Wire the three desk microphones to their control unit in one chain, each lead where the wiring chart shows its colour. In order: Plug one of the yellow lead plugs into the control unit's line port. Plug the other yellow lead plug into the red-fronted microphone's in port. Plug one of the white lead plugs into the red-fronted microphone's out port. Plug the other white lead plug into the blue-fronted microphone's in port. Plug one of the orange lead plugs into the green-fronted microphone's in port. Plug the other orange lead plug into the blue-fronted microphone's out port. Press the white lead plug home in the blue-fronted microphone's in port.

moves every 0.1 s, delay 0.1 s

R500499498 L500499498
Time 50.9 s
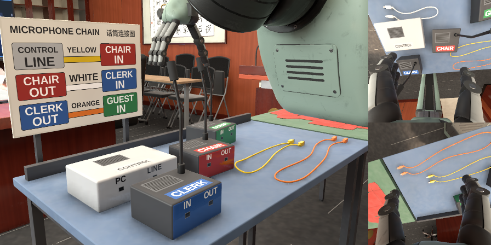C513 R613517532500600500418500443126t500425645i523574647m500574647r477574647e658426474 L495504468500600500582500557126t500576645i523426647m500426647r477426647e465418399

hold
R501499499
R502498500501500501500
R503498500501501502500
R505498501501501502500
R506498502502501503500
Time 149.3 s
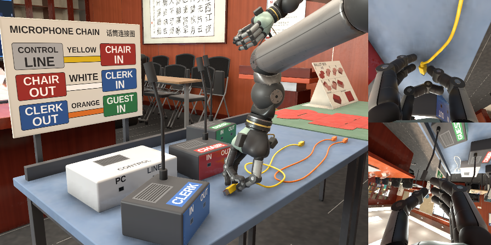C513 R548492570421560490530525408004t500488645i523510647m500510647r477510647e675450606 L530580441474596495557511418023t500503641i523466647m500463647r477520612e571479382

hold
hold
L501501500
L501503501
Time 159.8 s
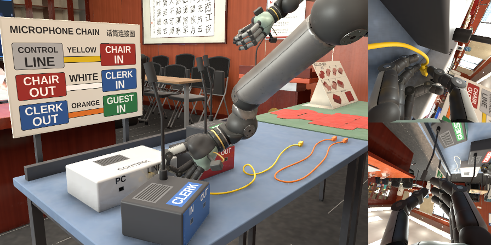C513 R548492570421560490530525408004t500488645i523510647m500510647r477510647e675450606 L484573441416549478455413478015t500504640i523467646m500472650r477520612e564484399

Lt500502501m500494498
Lt500500501
Lt500500501m500500498
hold
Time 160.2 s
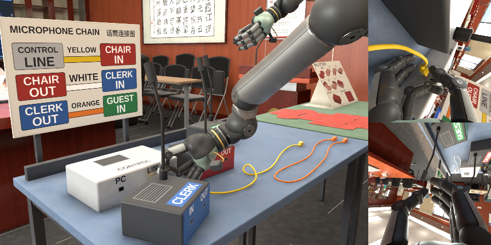C513 R548492570421560490530525408004t500488645i523510647m500510647r477510647e675450606 L484573441416549478455413478028t500507643i523463646m500462648r477520612e564484399

Lt500500501
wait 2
L504498497497499500500
L507498496494499500500
L509499496494498500500
L508499496495498500500
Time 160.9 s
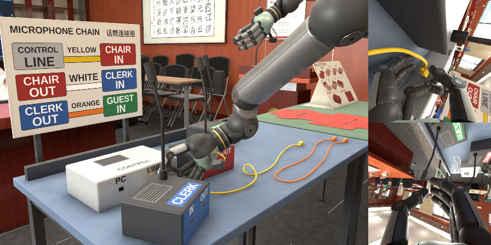C513 R548492570421560490530525408004t500488645i523510647m500510647r477510647e675450606 L485573439416548476455413482027t500508644i523462646m500463647r477520612e564484399

L505499497
hold
L501499499499500500500
hold
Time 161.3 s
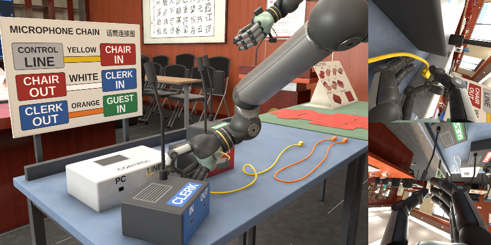C513 R548492570421560490530525408004t500488645i523510647m500510647r477510647e675450606 L487572438416547472455412485027t500508644i523462646m500463647r477520612e564486400

L501499500
hold
hold
L502500501
L503502502
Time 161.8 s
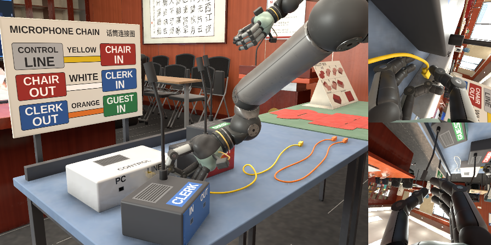C513 R548492570421560490530525408004t500488645i523510647m500510647r477510647e675450606 L487573438416547472455412486027t500508644i523462646m500463647r477520612e564486400

hold
L501500500
hold
hold
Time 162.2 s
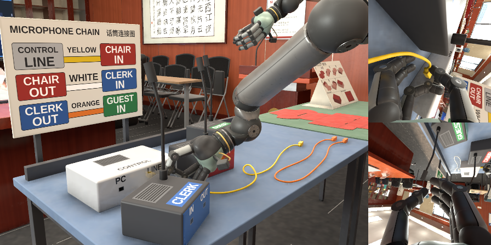C513 R548492570421560490530525408004t500488645i523510647m500510647r477510647e675450606 L487573439416547472455412486027t500508644i523462646m500463647r477520612e564487401

Lt500492495m500510499
Lm500510501
Lt500493496m500509501
Lm500509501
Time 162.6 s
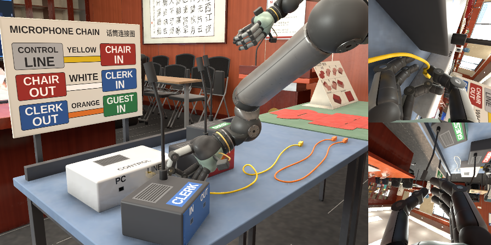C513 R548492570421560490530525408004t500488645i523510647m500510647r477510647e675450606 L487573439416547472455412485015t500503641i523462646m500470647r477520612e564487401

Lt500494497m500510500
Lt500494496m500511499
Lt500494497m500511499
Lm500511498
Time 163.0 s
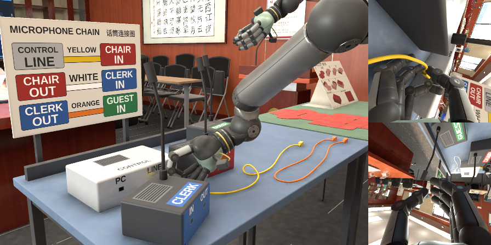C513 R548492570421560490530525408004t500488645i523510647m500510647r477510647e675450606 L487573439416547472455412485002t500500640i523462646m500480648r477520612e564487401

Lt500495499m500512498
Lm500512497
Lt500495499
Lt500496498
hold
L499499501
L497499503
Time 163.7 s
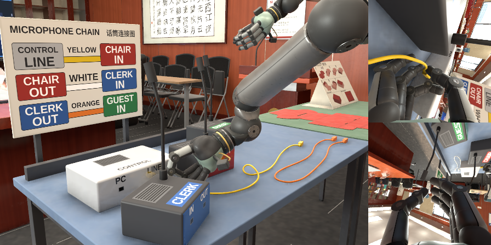C513 R548492570421560490530525408004t500488645i523510647m500510647r477510647e675450606 L487574439416547472455412486001t500500641i523462646m500481649r477520612e564487401

L496499505
L494498507t500499497
L493498508t500500497
L493499508t500501498
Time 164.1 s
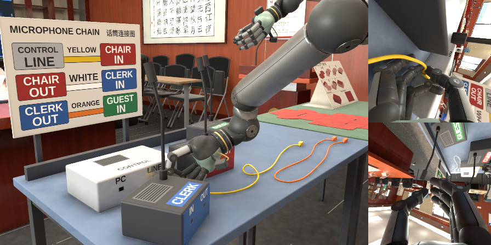C513 R549491569421560490531525408004t500488645i523510647m500510647r477510647e675450606 L486574439417547471455412486000t500499639i523462646m500481649r477520612e564487402

L494499509t500503500
L494498510t500503504
Lt500501504i500499501
hold
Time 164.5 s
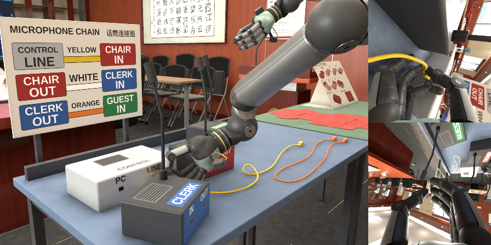C513 R549491569421560490531525408004t500488645i523510647m500510647r477510647e675450606 L485574440417548471454412487000t500500637i523463646m500482649r477520612e564488403

L499498505
L501498502t500501502
L503499500t500502502
L505499499t500502502
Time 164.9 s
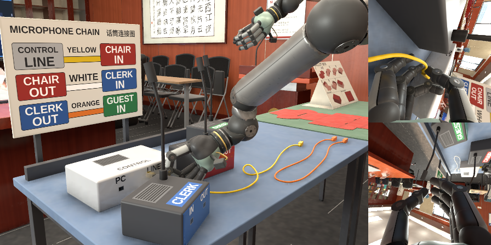C513 R548492570421560490530525408004t500488645i523510647m500510647r477510647e675450606 L486574440417547472455412486000t500499639i523462647m500482649r477520612e564487403

Lt500502503
Lt500502503i500501499
hold
hold
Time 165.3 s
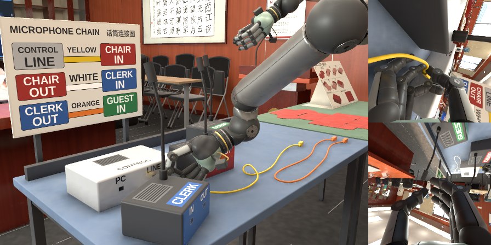C513 R548492570421560490530525408004t500488645i523510647m500510647r477510647e675450606 L486574440416547472455412486000t500501641i523463647m500483649r477520612e564487402

hold
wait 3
L500499501
L498499503
L497498505
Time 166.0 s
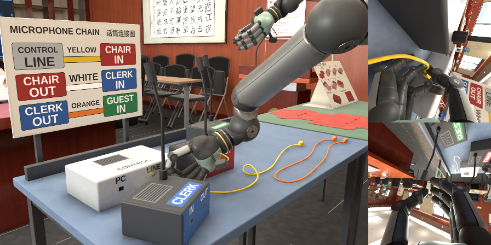C513 R549491570421560490530525408004t500488645i523510647m500510647r477510647e675450606 L486574440416547472455412486000t500501641i523463646m500483649r477520612e564487402

L495498506
L494498507t500497496
L493498508t500497495
L492498509t500497494
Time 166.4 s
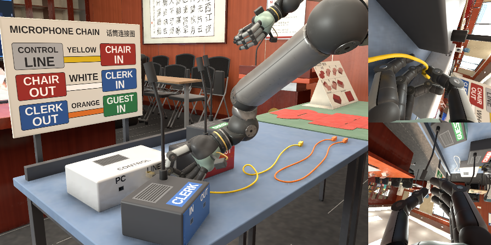C513 R549491569421560490531525408004t500488645i523510647m500510647r477510647e675450606 L486573440417547471455412486000t500500639i523463646m500482649r477520612e564488403

L493498510t500498497
Lt500498500
L496497509t500497502
L500496504
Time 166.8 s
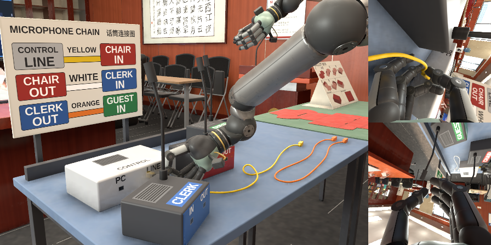C513 R549491569421560490530525408004t500488645i523510647m500510647r477510647e675450606 L485574440417548471454412487000t500499637i523463646m500482648r477520612e563488404

L504496501
L506498499
L506498498
L505498498t500501500
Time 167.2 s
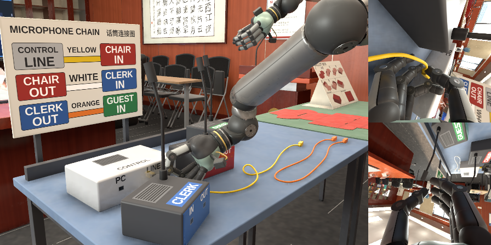C513 R548492570421560490530525408004t500488645i523510647m500510647r477510647e675450606 L486573440416547472455412486000t500500639i523463646m500482649r477520612e564487402

Lt500500499
hold
Lt500499500
hold
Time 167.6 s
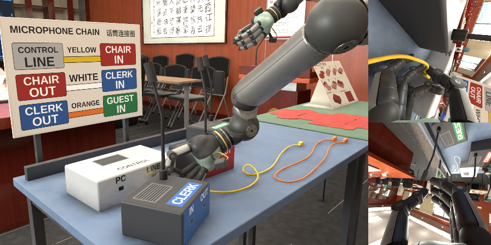C513 R548492570421560490530525408004t500488645i523510647m500510647r477510647e675450607 L486573440416547472455412485000t500501639i523463646m500484649r477520612e564487401

Lt500497501
hold
hold
Lt500509504m500490500
